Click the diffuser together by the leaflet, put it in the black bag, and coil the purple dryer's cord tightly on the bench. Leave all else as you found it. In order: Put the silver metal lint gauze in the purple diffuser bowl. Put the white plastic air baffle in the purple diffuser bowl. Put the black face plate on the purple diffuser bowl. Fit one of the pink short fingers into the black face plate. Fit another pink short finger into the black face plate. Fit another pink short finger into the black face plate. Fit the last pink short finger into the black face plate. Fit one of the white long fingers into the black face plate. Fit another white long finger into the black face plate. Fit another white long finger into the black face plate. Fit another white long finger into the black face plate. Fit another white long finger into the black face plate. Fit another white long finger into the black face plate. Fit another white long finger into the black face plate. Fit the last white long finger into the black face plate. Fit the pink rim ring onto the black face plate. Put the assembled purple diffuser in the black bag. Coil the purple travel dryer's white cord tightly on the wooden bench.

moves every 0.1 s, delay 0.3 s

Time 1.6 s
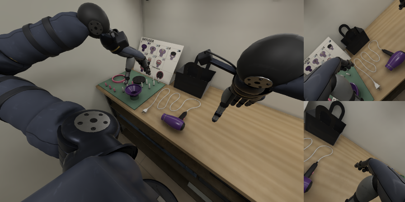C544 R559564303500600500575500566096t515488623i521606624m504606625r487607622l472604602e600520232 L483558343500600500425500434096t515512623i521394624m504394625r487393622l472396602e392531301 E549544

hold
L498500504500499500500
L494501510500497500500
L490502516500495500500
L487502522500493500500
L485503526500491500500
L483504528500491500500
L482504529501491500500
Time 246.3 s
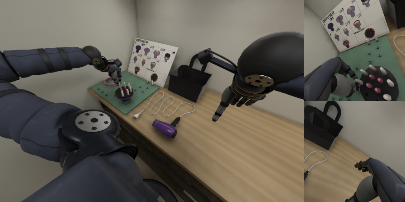C544 R559564303500600500575500566096t515488623i521606624m504606625r487607622l472604602e600520232 L448587375500600500476500403000t515463624i516443625m507455563r490457556l478458551e390528291 E549544

hold
hold
hold
L500502500t502489497i502510497
L500503500t502489496i502511496
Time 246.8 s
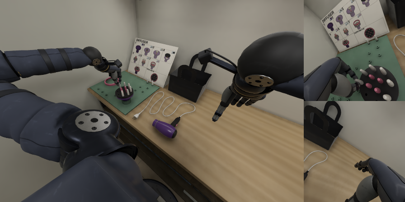C544 R559564303500600500575500566096t515488623i521606624m504606625r487607622l472604602e600520232 L448588375500600500476500403000t515463624i516443625m507455563r490457556l478458551e390528291 E549544

L500504499
L500505499
L500504500
L500504500
L500504500
L500505500
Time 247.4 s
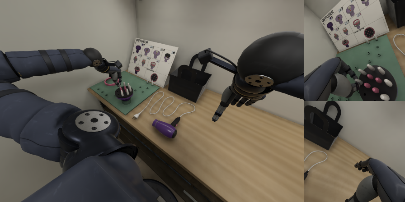C544 R559564303500600500575500566096t515488623i521606624m504606625r487607622l472604602e600520232 L448589375500600500476500403000t516462624i516444625m507455563r490457556l478458551e390528291 E549544

hold
L500505500
L500506500
hold
hold
L500506500
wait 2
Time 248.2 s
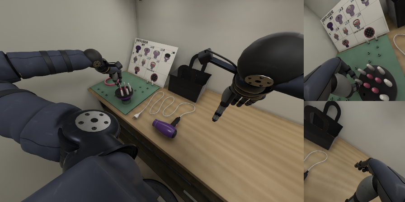C544 R559564303500600500575500566096t515488623i521606624m504606625r487607622l472604602e600520232 L448590375500600501476501403000t515463624i516444625m507455563r490457556l478458551e390528292 E549544

hold
L499507500
hold
L498506500
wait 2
L500505500
L500505500
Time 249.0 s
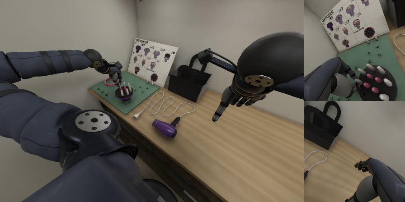C544 R559564303500600500575500566096t515488623i521606624m504606625r487607622l472604602e600520232 L448590376500600501476501403000t515463624i516444625m507455563r490457556l478458551e390528292 E549544

L500505500
L500505500
L500506500
hold
L500506499
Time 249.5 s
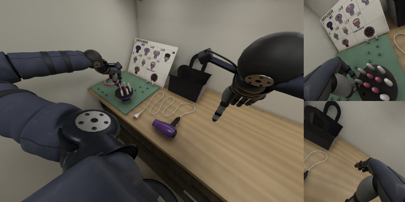C544 R559564303500600500575500566096t515488623i521606624m504606625r487607622l472604602e600520232 L447591376500600501476501403000t515463624i516444625m507455563r490457556l478458551e390528292 E549544

hold
hold
L500506500
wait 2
L500501500
L500500499
L500499500
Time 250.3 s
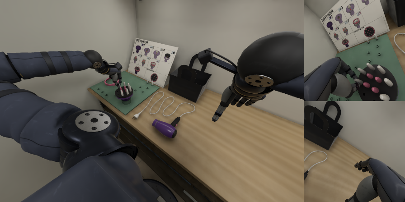C544 R559564303500600500575500566096t515488623i521606624m504606625r487607622l472604602e600520232 L447591376500600501476501403000t515462624i516444625m507455563r490457556l478458551e390528292 E549544

L500497499
hold
hold
hold
hold
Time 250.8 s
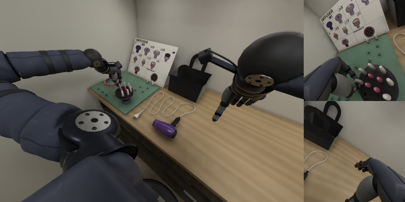C544 R559564303500600500575500566096t515488623i521606624m504606625r487607622l472604602e600520232 L447590375500600500476500403000t516463624i516444625m507455563r490457556l478458551e390528291 E549544

hold
hold
L500499500
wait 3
L500500500t500494498i501506498
L500501500t499500500i500501500
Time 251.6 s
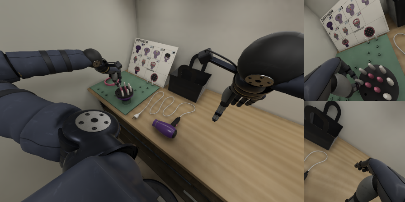C544 R559564303500600500575500566096t515488623i521606624m504606625r487607622l472604602e600520232 L447590375500600500476500403000t516463624i516444625m507455563r490457556l478458551e390528291 E549544

Lt500502500i500499500
Lt500503500i499497500
L500497499t501503500i500496500
L500492499
L500487499t500502500i500497500m500500502r500502502l500501502
L500485500t499502500i499498500m500503504r500501504l500501503
L500490500t499502500i499498500m500501507r501503505l501503504
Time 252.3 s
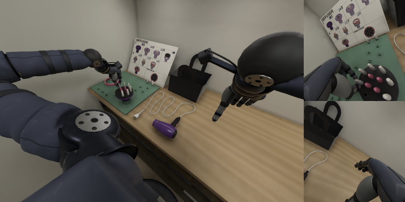C544 R559564303500600500575500566096t515488623i521606624m504606625r487607622l472604602e600520232 L447590375500600500476500403003t516466624i516441625m507455563r490457556l478458551e390528291 E549544

Lm500500504r500501506l501502505
Lm500500503r500500504l500500503
Lt500501500m500500502r500499503l500500503
L500499500r500500502
L502494502m500500502r500500502l501501502
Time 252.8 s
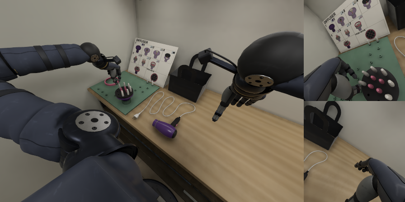C544 R559564303500600500575500566096t515488623i521606624m504606625r487607622l472604602e600520232 L447584375500600500476500403007t515469624i515437625m507457569r490460561l479461555e390527290 E549544

L505490505m499500502l500500502
L509491511500499500500m499500502r500500501
L514494516m500500502
L517498519500498500500m500499502
L519501520
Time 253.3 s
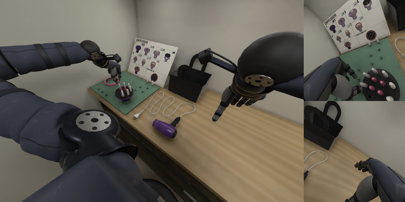C544 R559564303500600500575500566096t515488623i521606624m504606625r487607622l472604602e600520232 L448582376500600500476500403008t515470624i515437625m507457572r490459565l479461559e390527291 E549544

L520502521500498500500
L521503522
L521503523500499500500
L520502524500499500500
L520503523501498500500
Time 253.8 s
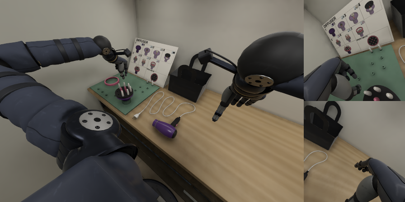C544 R559564303500600500575500566096t515488623i521606624m504606625r487607622l472604602e600520232 L457581386500600500479500402008t515470624i515437625m506456574r490459566l478461560e395529306 E549544

L520503522501498500500
L520503523
L521503524500499500500
L521503523500498500500
L521503523
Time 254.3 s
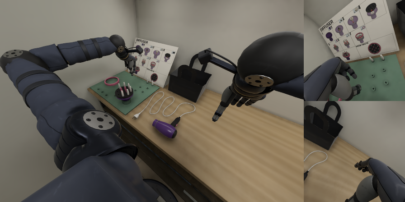C544 R559564303500600500575500566096t515488623i521606624m504606625r487607622l472604602e600520232 L468583399500600500481500402008t515470624i515437625m506456574r490459566l478461560e403537322 E549544

L520503523501498500500
L520504522
L519506519501499500500
L516509517501499500500
L513515514501498500500
